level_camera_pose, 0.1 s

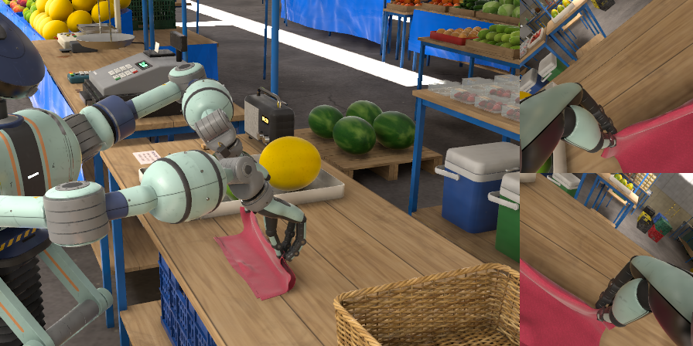R 53 616 1270, 2 100 1, 93 -3 36, 0, tips 15 40 125, 23 51 126, 4 50 126, -12 47 122. L -16 613 1497, -9 100 -3, -93 -9 -36, 0, tips 16 -40 125, 22 -52 126, 4 -48 125, -13 -47 122. Camera 1554, 0 33 94, 100 -1 0
R513654567502600501593497536000t500500500i500500500m500500500r500500500 L496653624491600497407491464000t500500500i500500500m500500500r500500500

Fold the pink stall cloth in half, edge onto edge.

R517660569505600502593495536000t501515495i498491496m500495498 L500659626487599496408487464001t501486494i498510496m501504498
